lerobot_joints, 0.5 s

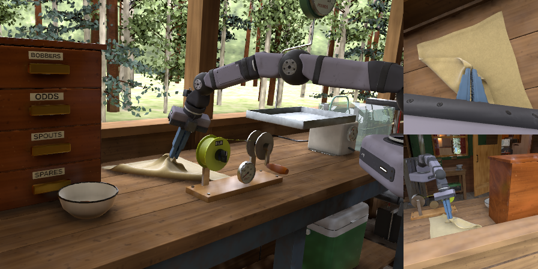R joints 35 76 34 -1 46 36, 640 -406 68, 34 -25 -91, -90 -36 -24, 4. Torso joints 889. Camera 484 834 398, 5 -98 -20, -100 -7 6
{"j1.pos": 34.7, "j2.pos": 75.5, "j3.pos": 34.2, "j4.pos": -0.9, "j5.pos": 45.5, "j6.pos": 36.3, "grip.pos": 3, "t1.pos": 889.4}

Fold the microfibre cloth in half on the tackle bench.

{"j1.pos": 38.2, "j2.pos": 77.4, "j3.pos": 35.6, "j4.pos": -4.6, "j5.pos": 42.0, "j6.pos": 56.1, "grip.pos": 4, "t1.pos": 889.5}
